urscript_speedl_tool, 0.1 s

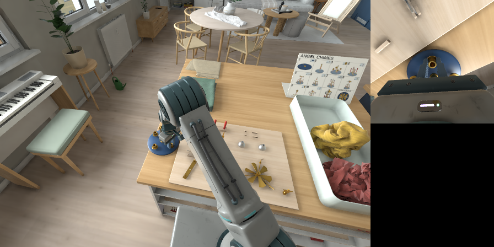R -78 747 519, 0 100 0, -64 0 -77, 20. Base. Head 10 48. Camera 783, 0 74 67, 100 0 0

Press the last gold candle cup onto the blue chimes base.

speedl(in_tool([0.000, 0.000, 0.000, 0.00, 0.00, 0.00]), a=5)
rq_move(255)
set_base([0.000, 0.000, 0.00])
set_head([0.00, 0.00])
